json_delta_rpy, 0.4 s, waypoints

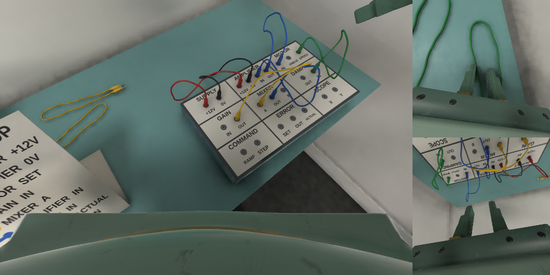R 481 -265 320, 51 34 -79, -56 83 0, 30. L 352 735 15, -6 41 -91, 99 16 0, 21. Base. Head 0 66. Camera 178 -1 500, 40 0 -91, 0 -100 0

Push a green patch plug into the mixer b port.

{"right": {"position": {"x": 0.2, "y": 0.6, "z": 0.2}}, "left": {"position": {"x": 0.3, "y": 0.1, "z": -2.4}, "rotation": {"roll": -0.5, "pitch": 0.0, "yaw": 0.0}, "grip": 0.00}}
